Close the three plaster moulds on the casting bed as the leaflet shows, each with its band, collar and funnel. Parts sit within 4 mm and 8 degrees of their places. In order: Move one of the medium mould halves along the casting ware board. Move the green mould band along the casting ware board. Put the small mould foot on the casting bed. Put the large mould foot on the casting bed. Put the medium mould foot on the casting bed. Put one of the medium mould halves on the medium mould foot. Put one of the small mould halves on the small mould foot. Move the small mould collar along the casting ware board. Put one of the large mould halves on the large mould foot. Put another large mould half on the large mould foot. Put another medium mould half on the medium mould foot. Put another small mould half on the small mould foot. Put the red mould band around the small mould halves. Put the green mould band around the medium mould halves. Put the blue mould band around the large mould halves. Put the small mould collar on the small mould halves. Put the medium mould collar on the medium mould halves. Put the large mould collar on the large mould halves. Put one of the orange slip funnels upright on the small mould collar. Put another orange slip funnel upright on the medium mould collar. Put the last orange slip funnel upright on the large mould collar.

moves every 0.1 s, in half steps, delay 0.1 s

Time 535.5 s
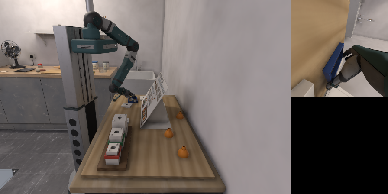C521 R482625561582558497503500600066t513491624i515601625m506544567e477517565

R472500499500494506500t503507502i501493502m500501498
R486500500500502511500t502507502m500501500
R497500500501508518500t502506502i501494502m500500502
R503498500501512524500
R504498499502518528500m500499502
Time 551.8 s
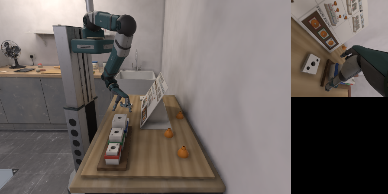C521 R467605462495589454594488468070t515488623i515604624m506543574e477489454

R504530527481470512500
R502530526483472511500
R502526523484476510500
R503522517489480508500
R503520514490484507500
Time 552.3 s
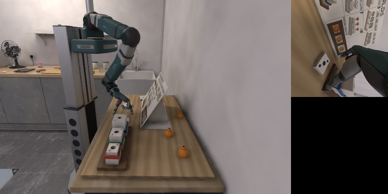C521 R468612469500580440600496494070t515488623i515604624m506543574e482501462

R501518510493488504500
R501516507494492503500
R501514504
R500510503500498500500
hold
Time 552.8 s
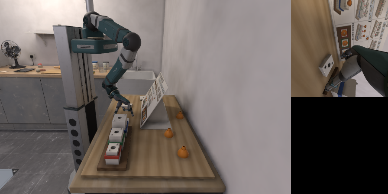C521 R468617471503576435600500504070t515488623i515604624m506543574e483506465

hold
hold
R500502500t500511501i500490501
hold
R500504500t500507501i500491501
Rt500505500i500495500
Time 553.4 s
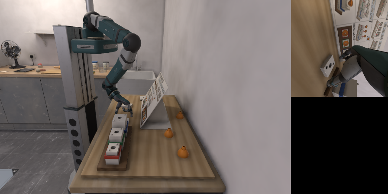C521 R468618471503576435600500504056t515498624i515595625m506543574e483507466

R500504500i500495501
Rt500511501i500488501m500500498
R499504499t500502500i500497500m500501500
Ri500503500m500500501
R500502500
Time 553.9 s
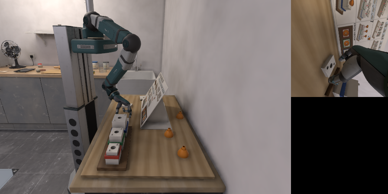C521 R468619471503576435600500504045t515505625i515586626m506544573e482507466

hold
hold
hold
R500512500499498501500
R500524500497498500500
R500526500
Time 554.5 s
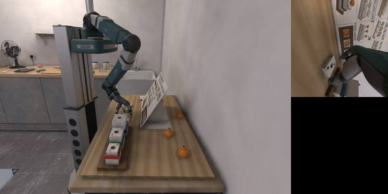C521 R468620471503576435600500505050t516502625i515592626m506543575e482508466

R499520501
R500514500
R500510500
R500506500
R500502500
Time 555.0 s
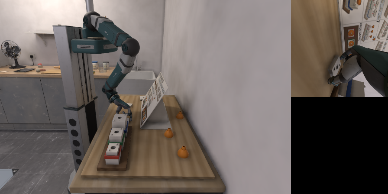C521 R468625471504575434600500505050t516502625i515592626m506543575e481513467

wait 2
R500500500t500504500i500497500
R500502500
hold
Rt499504500i500497500
Rt499504500
hold
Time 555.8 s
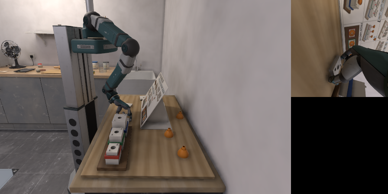C521 R468625471504575434600500505043t515507625i515588626m506543575e481513467

Rt500503500i500497500
Rt500503500
Rt500503500
Rt500499500i500502500
Rt500502500i500497500m500500499
Rt501507500i501493500m500500497
Rt501510499i501490499
Rm500500497
Rt500511499i500490499m500500497
Rm500500497
Rm500500497
Rt501510499m500500497
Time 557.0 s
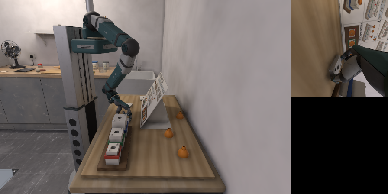C521 R468625471504575434600500505037t515512624i515584625m506544569e481513467

R501500499507504502500t501508500i501492500m500500497
R500500497514510500500t501506500i501494500m500500497
R501498496520516500500t500505500i500495500m500501498
R501498496525520500500
R503498494527524499500t501504500i500496500m500500501
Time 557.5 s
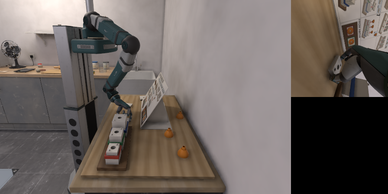C521 R468625471498582443600500497037t515511625i515584625m506544565e481510466

R501498496527526496500
R501498496527528496500m500500502
R501498496526528495500m500500502
R501498496524528493500i500496500
R501498496523530492500t501504500
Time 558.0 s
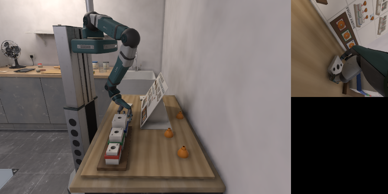C521 R468625470490593465596500473038t514511625i515585625m506544567e481501461

R500498494523530492500m500500501
R500500494520530492500
R500500494519530490500
R499500496517532489500
R499500496517532489500
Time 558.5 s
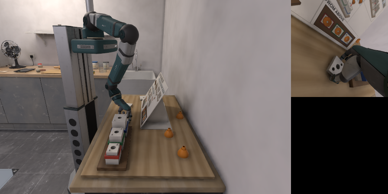C521 R469625470492599486585500448038t515511625i515585625m506544568e480497458

R497500497517532489500
R497500497516532488500
R497500497514532486500
R497500497513532485500
R497500497512532483500
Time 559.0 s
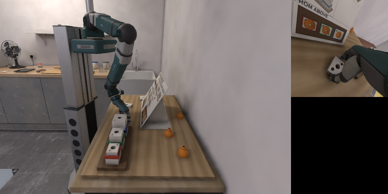C521 R468625470502600502566500425038t515511625i515585625m506544568e477496455

R497500497512530483500
R496500499510528485500
R496500499509524486500
R497502500507520487500
R497502500506516489500
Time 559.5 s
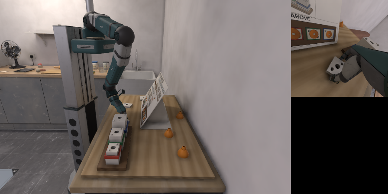C521 R468625470517598509545500411038t515511625i515585625m506544568e474499454

R497500500503512492500
R499500499502508493500
R500500500501506496500
hold
hold
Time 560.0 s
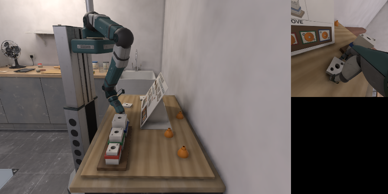C521 R468625470524596510537500407038t515511625i515585625m506544568e473501453

Rt500505499i501495500m500500501
Rt500509499i501491500m500500499
Rt500512499i501488500m500500497
Rt500512499
Rt501513499i501487499m500500497
R500498500m500500497
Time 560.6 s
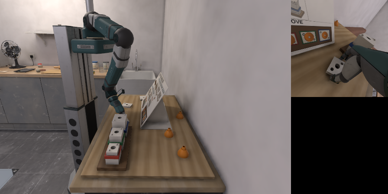C521 R468625470524596510537500407037t514512624i515584626m506544566e473501453

R500486500m500501498
R500468497500502500500
R500448489500504500500
R499430479500506500500
R499416467500510500500
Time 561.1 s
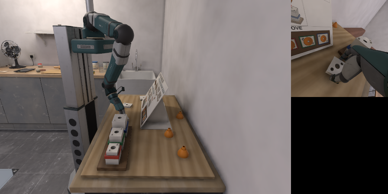C521 R468619469525596510536500407037t515512624i515583625m506545563e474495452

R501410460500510500500
R499414462500510500500
R499426465500510500500
R499442459500510500500
R500460450500510500500
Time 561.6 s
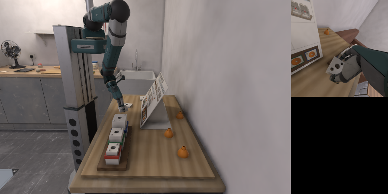C521 R468597460525596508528500404037t515512624i515583625m506545564e469471446

R498476432500514500500
R499488412500518500500
R498494400500518500500
R496498392500516500500
R495498388500516500500
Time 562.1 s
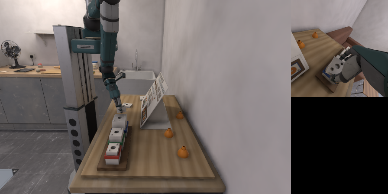C521 R468591440527596504515500401037t515512624i515583625m506545564e459457443

R495498388500514500500
R494502390500514500500
R494506390499512499500
R495512391497510500500
R495516394499510501500
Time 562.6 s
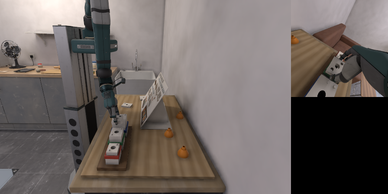C521 R467592411527596501502501400037t515512624i515583625m506545564e449454439

R495518402500508500500
R495516414500508500500
R494520433
R497526450497504500500
R496530470
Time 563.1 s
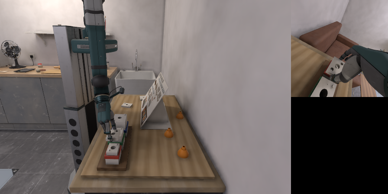C521 R467596387527596500495501400037t515512624i515583625m506545564e444461435

R496528487
R497520497500500500500
R499512499
R499508501
hold
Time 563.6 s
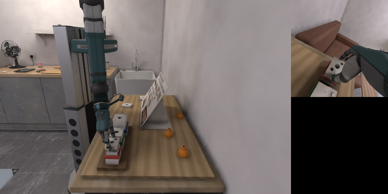C521 R466603383527596499494500400037t515512624i515583625m506545564e444468434

hold
hold
R501500499499500499500
R501504499497502497500
R503506500
R501506501
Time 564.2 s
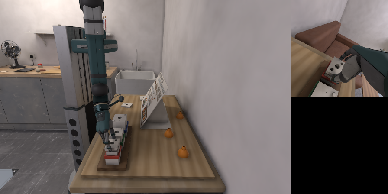C521 R466604383528596497493499400037t515512624i515583625m506545564e444469434

R500508500
R500508500
R500510500
R500508500
R500506500
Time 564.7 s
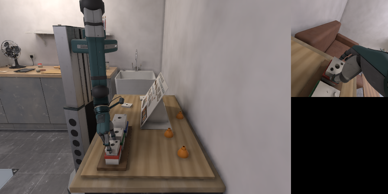C521 R467606383528596497493499400037t515512624i515583625m506545564e444471434

hold
hold
R500496500
R500490500
R500488500
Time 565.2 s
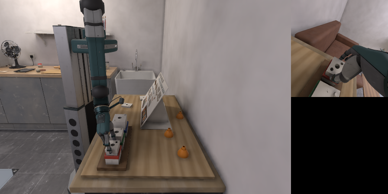C521 R467606383528596497493499400037t515511624i515583625m506545564e444471434

R500488500
hold
hold
hold
R500502503
R500504503499498501500
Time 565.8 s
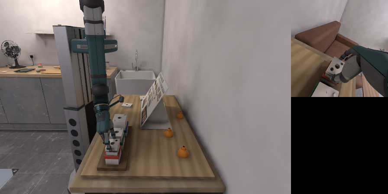C521 R467604383529596497493499400037t515511624i515583625m506545564e444469434

R500506503
R500508500
R500510500
R500510500t502513499i500489499m500500499
R500506500
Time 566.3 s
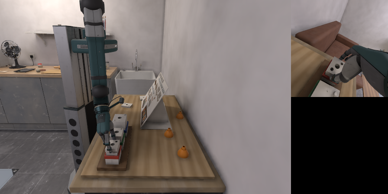C521 R467606383528596497494499400037t515511624i515583625m506545564e444471434

hold
hold
Rt500507500i500494500
Rt499500500i501500500
Rt500498500i500502500
Rt500496500i500504500
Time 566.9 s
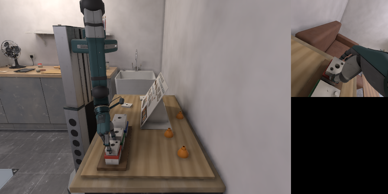C521 R467606384528596497494498400039t516511624i515585625m506545563e444472434

Rt500493500i500505500m500499503
Rm500499507
R500500500t500496500i500502500m500498507
Rt500499500m500499507
R500492500i500499500m500500505
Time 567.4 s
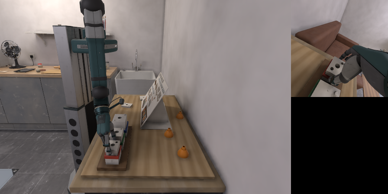C521 R467607383528596497494498400047t516504624i515590625m506543569e444472434

R500476500m500501504
R501462501
R501456507
R505460520500498500500
R509472538500496500500
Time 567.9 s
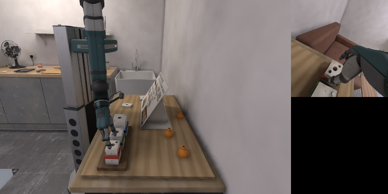C521 R467599384528596497494498400047t515504624i515589625m506544574e444465435

R513480562501494499500
R517484584501492499500
R519484598500490497500
R518484608500490497500
R518486611501488499500
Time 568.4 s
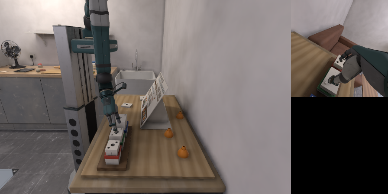C521 R470593404529596498501498400047t515504624i515589625m506544574e448457438

R516490612501488499500
R515492611501486499500
R512496611501486499500
R511500612501484499500
R508502615501484499500
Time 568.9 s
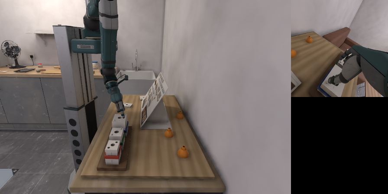C521 R473591433530595503513499401047t515504624i515589625m506544574e458456443

R505508612501482499500
R504512610501480499500
R504520610503480497500
R501526610503478497500
R498532607501474499500
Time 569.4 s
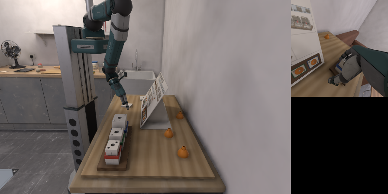C521 R474594462530595509530499405047t515504624i515589625m506544574e472466449

R495532607500472497500
R495532607500470497500
R494532606501466499500
R494530603501464499500
R493528599503462497500
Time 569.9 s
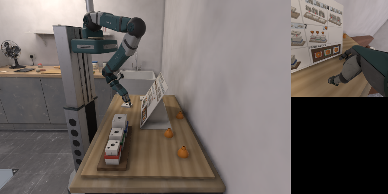C521 R472602490528594517555499417047t515504624i515589625m506544574e488488466

R491528592503462500500
R490526585503460500500
R490524579501460499500
R492522575501462499500
R492522569503462500500
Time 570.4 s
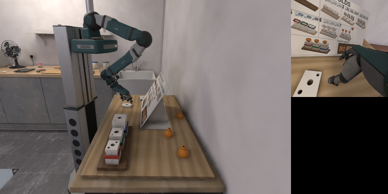C521 R469609513521594527581500441047t515504624i515589625m506544574e499502495

R492520563503464500500
R492518555503470500500
R494514545503474500500
R495512535500480500500
R495514527500484500500
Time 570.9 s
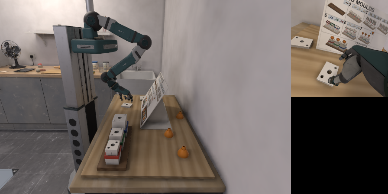C521 R467614527512594533594500466047t515504624i515589625m506544574e499507521

R497514520500490500500
R498512513500494500500
R500508506
hold
R500502500500500500500
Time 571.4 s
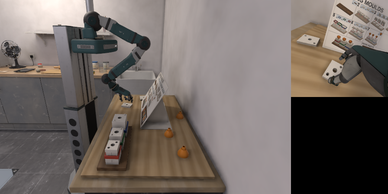C521 R466617531510594534596500472047t515504624i515589625m506544574e498509528

hold
hold
R499512499t500492500i500509500
R500526497
R501530499
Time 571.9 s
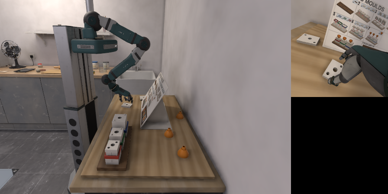C521 R466619531510594534596500472053t515500625i515594625m506544574e497510528

R500526500
R499520499
R500514500
hold
hold
